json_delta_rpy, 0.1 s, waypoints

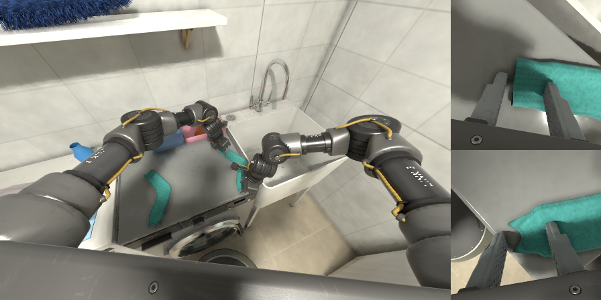R 444 -45 316, 6 26 -96, 100 0 7, 44. L 654 65 316, 17 -21 -96, -61 -79 6, 42. Base. Head 5 50. Camera 126 7 948, 64 6 -77, 9 -100 0

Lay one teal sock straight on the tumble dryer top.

{"right": {"position": {"x": 4.0, "y": 0.3, "z": -1.2}, "rotation": {"roll": 0.0, "pitch": -0.1, "yaw": 0.0}, "grip": 0.35}, "left": {"position": {"x": -1.6, "y": -2.2, "z": -1.2}, "rotation": {"roll": 0.0, "pitch": 0.4, "yaw": 0.0}, "grip": 0.33}, "head": {"pan": -0.3, "tilt": 0.1}}
